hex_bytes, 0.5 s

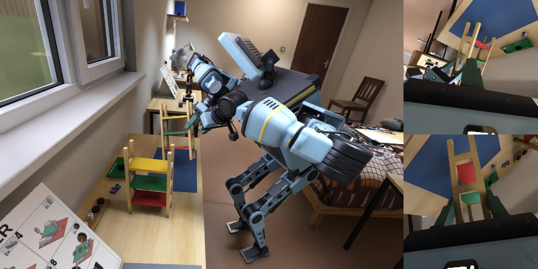R -17 383 848, -56 81 -19, -29 -40 -87, 59. L 42 333 714, -34 74 57, -86 0 -51, 0. Base. Camera 581, 4 44 90, 100 -10 0

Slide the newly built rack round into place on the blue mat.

81877C7E29406294138DF802804803800800800FF9800800800
